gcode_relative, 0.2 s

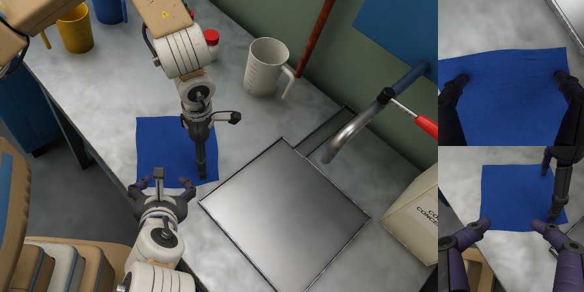R 346 203 868, -7 79 -61, 100 8 0, 53, tips 0 -35 146, 0 35 146. L 419 321 816, 15 1 -99, 8 -100 0, 115, tips 0 66 147, 0 -66 147. Camera 402 -98 1490, 7 54 -84, 99 5 12

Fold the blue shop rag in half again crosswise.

T1 G91 G1 X0.0 Y0.0 Z0.0 A0.0 B0.0 C0.0 S52.7
T2 G91 G1 X-1.2 Y-0.4 Z0.0 A-0.3 B0.3 C-3.2 S119.4
